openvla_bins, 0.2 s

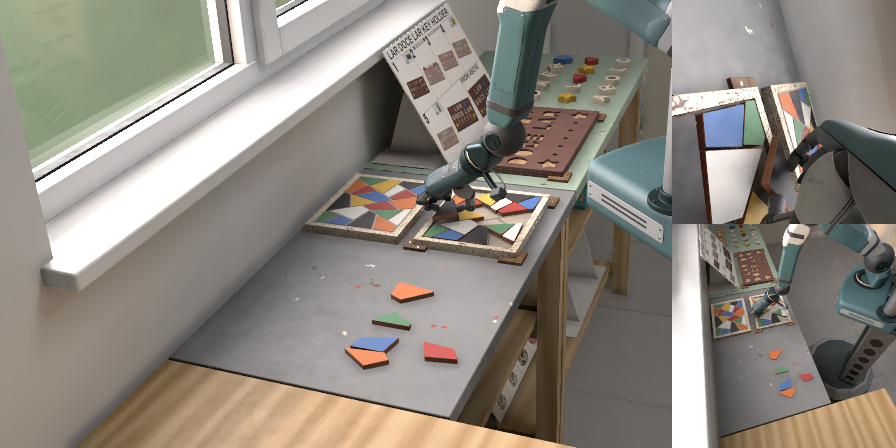R 219 -26 1914, 16 59 79, -98 -2 21, 18, tips 16 23 107, 17 68 108, 6 44 66. Base. Camera 866, -8 -89 -44

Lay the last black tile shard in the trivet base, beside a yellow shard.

128 128 131 128 128 128 41 128 128 128 128 128 128 128 128 128 128 128 128
